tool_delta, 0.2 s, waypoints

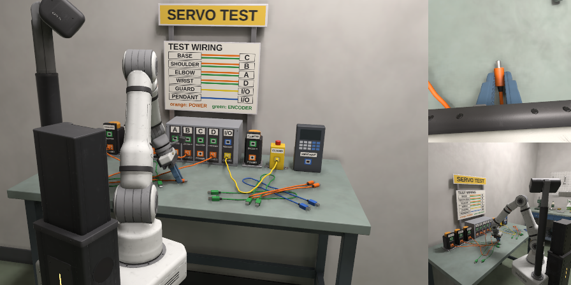R -129 541 1370, 44 90 -2, -5 0 -100, 14. Base. Camera 557, 1 27 96, 100 -2 0

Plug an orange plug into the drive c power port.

R500501498500500500486 B500500500
